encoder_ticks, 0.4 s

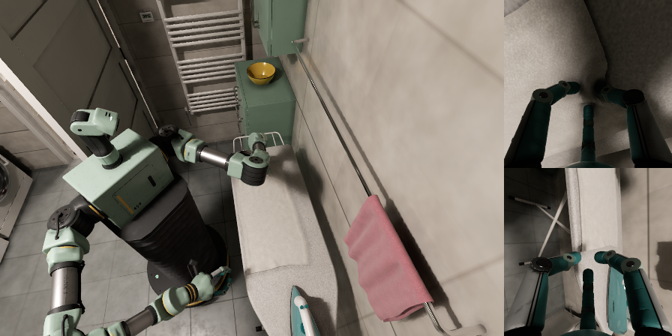R joints 96 37 -129 114 8 -6 129, 476 -18 976, 23 78 -58, 86 12 50, 25, tips 0 -20 146, 17 10 147, -18 10 146. L joints 90 7 117 119 82 78 -16, 268 502 896, 0 0 -100, -71 70 0, 33, tips 0 21 147, 21 -11 147, -26 -14 146. Torso joints 439. Camera 746 -144 2005, -38 47 -80, 81 58 -4
3139,2469,578,3347,2134,1984,3517,25,0,-20,146,17,10,147,-18,10,146,3076,2129,3382,3402,2976,2939,1869,33,0,21,147,21,-11,147,-26,-14,146,439

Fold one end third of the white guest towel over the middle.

3139,2469,578,3346,2134,1985,3517,25,0,-20,146,18,11,147,-17,11,146,3073,2122,3385,3399,2979,2939,1876,24,0,14,147,13,-8,147,-26,-15,146,439
